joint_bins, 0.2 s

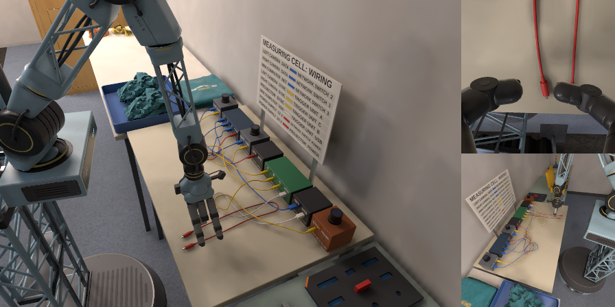R joints 18 36 4 136 -13 8 78, 483 -108 79, 0 1 -100, 18 -98 0, 32, tips 0 -29 158, 30 123 159, 0 27 160, -30 125 157. Torso joints 607. Base. Camera 413 -843 909, 19 76 -62, 97 -23 1

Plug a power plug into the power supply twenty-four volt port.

133 137 125 127 126 120 123 53 128 128 128 128 128 128 128 128 128 128 128 128 128 128 128 128
